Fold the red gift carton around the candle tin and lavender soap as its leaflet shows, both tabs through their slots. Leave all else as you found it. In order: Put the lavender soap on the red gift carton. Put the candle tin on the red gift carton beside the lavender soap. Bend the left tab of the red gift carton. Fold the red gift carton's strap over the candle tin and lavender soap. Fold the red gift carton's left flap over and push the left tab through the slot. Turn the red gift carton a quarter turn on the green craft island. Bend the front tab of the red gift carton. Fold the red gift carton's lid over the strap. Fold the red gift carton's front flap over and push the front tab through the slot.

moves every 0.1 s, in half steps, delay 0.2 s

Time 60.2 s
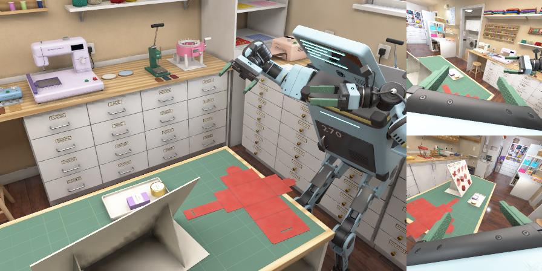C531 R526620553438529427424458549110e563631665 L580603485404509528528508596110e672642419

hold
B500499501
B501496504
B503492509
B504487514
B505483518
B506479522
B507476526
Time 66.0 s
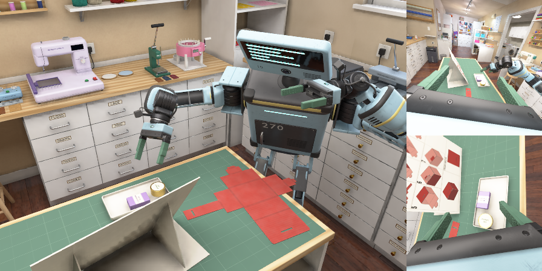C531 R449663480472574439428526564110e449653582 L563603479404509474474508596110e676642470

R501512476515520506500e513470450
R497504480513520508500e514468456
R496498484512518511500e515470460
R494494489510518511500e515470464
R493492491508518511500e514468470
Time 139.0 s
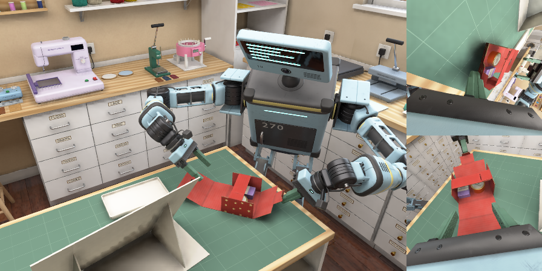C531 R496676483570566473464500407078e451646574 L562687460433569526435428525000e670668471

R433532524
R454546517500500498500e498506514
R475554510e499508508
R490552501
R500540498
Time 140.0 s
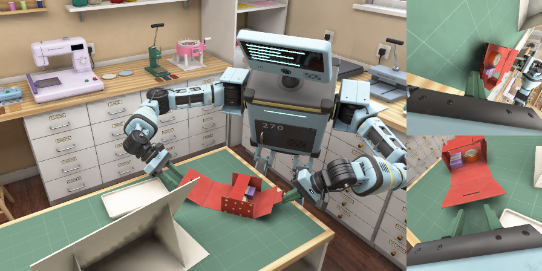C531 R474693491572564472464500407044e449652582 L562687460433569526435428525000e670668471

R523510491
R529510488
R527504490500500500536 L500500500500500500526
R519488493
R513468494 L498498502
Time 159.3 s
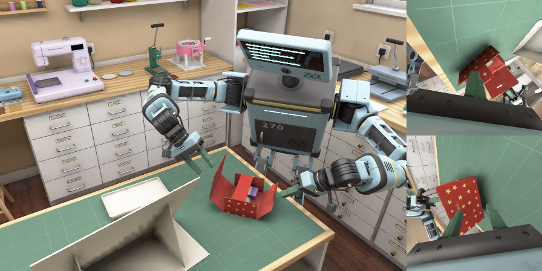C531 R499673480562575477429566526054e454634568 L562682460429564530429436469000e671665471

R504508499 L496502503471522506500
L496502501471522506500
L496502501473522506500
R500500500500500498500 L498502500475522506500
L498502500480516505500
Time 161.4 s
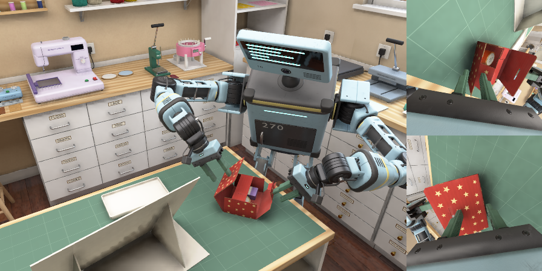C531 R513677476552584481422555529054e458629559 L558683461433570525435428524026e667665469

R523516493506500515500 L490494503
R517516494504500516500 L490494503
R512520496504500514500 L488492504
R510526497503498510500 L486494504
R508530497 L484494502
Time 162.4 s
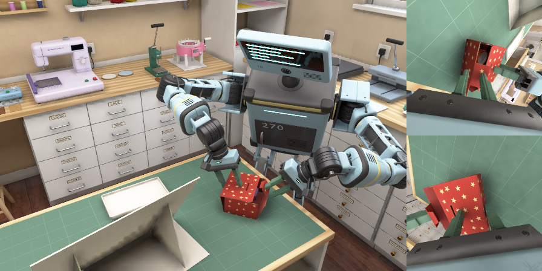C531 R521684473535593487413537532048e467623547 L551679463433570525434428524026e661663468

hold
hold
hold
R500504500502500500500 L494500503
L488502504
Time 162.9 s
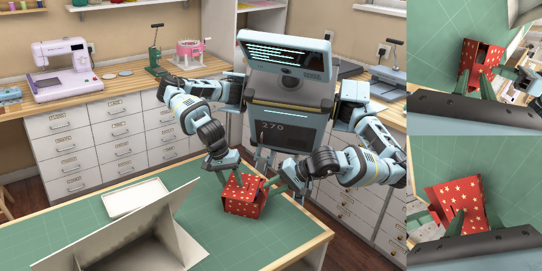C531 R522684472535593486413537532048e467624547 L550679464433570525434428524026e659663468

L482504504
L482504504499498496500
R502504500 L485502506497498490500
L486502504494500487500
R504502499 L490504503494500487500
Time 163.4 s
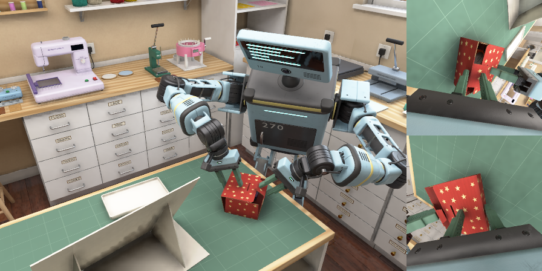C531 R522684472535593487413538532048e467624547 L546680465434571524433430524026e656663467

R506502499 L494502501496500488500
R506502499 L498502500
R506502499 L498502500499500496500
hold
hold
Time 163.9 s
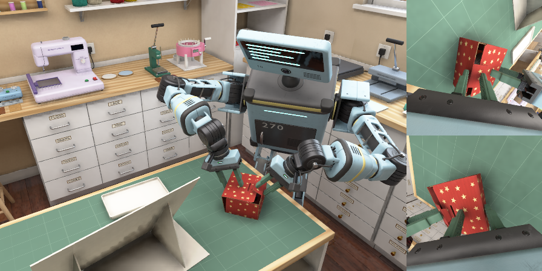C531 R522684472535593487413537532048e467624547 L545680466441578521426438526026e651659466

hold
R502504500500498500505
R500504500
R502504500
R504502499
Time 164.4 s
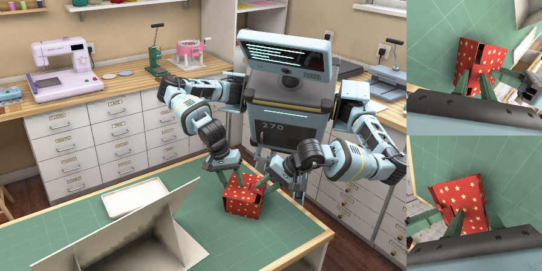C531 R523684472535593487413537532053e467624547 L545680466442579521426439527026e650658466

R506502497
R506502497
R504502499
hold
hold
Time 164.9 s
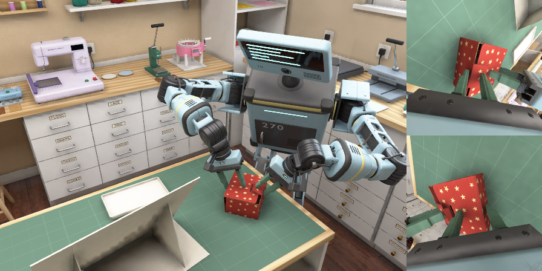C531 R524684472535593487413538531053e468624546 L545680466442579521426438527026e650658466

R502502500
L500502500
R502502500 L500504500
hold
L498504500
L498504500
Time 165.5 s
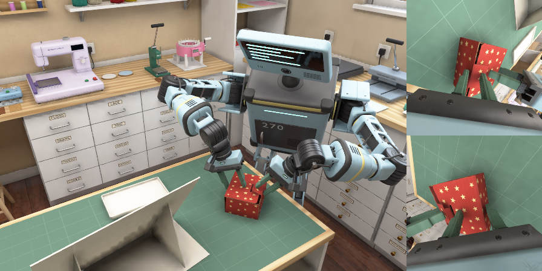C531 R524684472535593487413538532053e468624546 L545681466442579521426438527026e650659466

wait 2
R502502500
R504502499
hold
R504502497
L500504500
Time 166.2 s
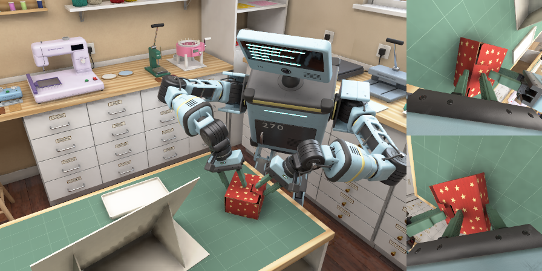C531 R524684472535593487413538532052e468624545 L545681466442579521426438527026e650659466

L500506500
hold
hold
hold
hold
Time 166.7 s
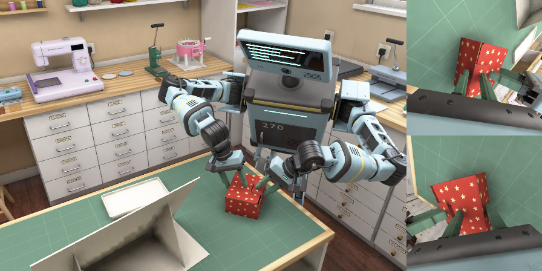C531 R525684471535593487413537532053e469624545 L545682466442579521426438527026e651659466

L498502500
L498504500
R502502500 L498506500
L498506500
L500506500
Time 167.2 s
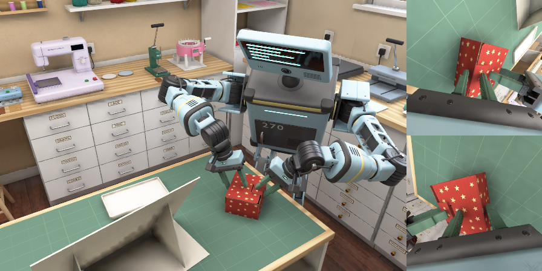C531 R525684471535593487413537532053e469624545 L545682466442579521426438527026e651659466

L500508500
hold
L498508500
hold
hold
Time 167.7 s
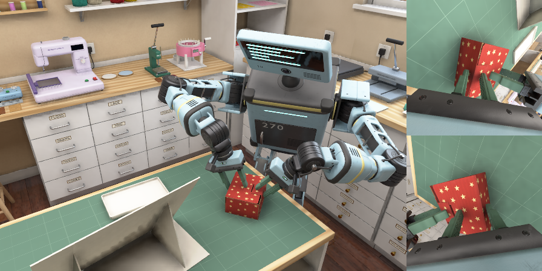C531 R525684471535593487413537532053e469623545 L545682466441578521426438527027e651660467

hold
R500500500 L500506500
L500502500
R498498500 L500500498
R498496500 L502498498e500488498
R496494501 L504496497
R494492501 L504494497
R494492501 L504492499
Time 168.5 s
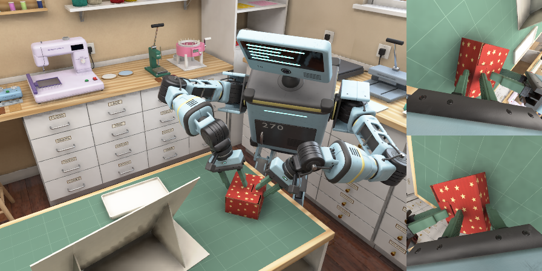C531 R525683472535593487413537531053e469623545 L545682466442579521426438527026e651659466

R496494501 L504492499
R498496500 L504494499
hold
hold
hold
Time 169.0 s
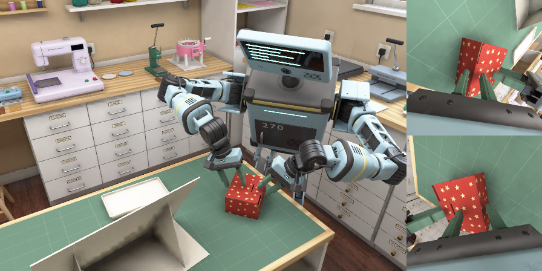C531 R524682472535593487413537532053e468623546 L546681465442579521426438526026e652658466

R498492500500500498500 L504488497
R496480503499500494500 L513474494
R489464506497500490500 L531456488498500498500
R477452509494500487538e480492533 L548440483497500496540
R462446515494500485500e472500544 L565432477499500496540
R448442519494500483500e469504551 L573434474499500496540
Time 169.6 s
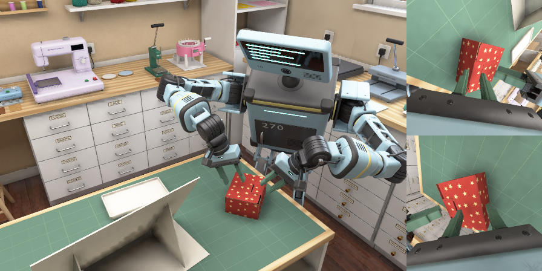C531 R522677472539591486414541531053e466623548 L549675464442579521426439527026e654655466

R443446522496500482500e469512551 L559450478500500498540
R443450522494500485500e474510546 L540468484500500498530
R456466516496500488500 L519484491
R471478510499500492500
R488490504
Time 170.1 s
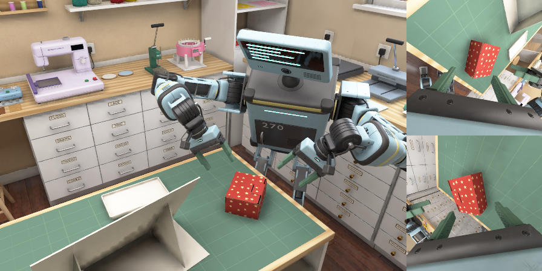C531 R509663478552583481422556529091e459624561 L565660458444581520424441527089e664648467

R496498501500500500500 L500502500
hold
hold
R500500500
hold
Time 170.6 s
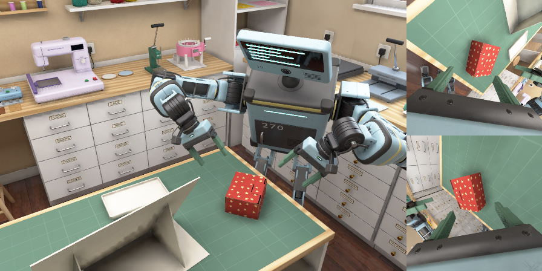C531 R505660479555581480424558528091e457625564 L566659458445581520424441527090e664648467

hold
hold
hold
hold
hold
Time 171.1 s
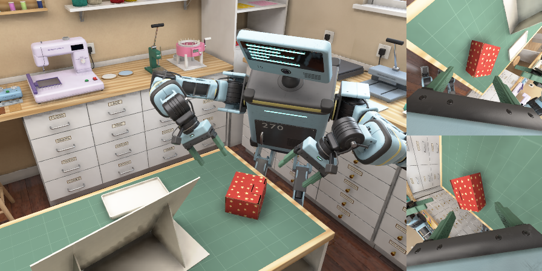C531 R505660479555581480424558528091e457625564 L566660458445581520424441527090e664648467

done
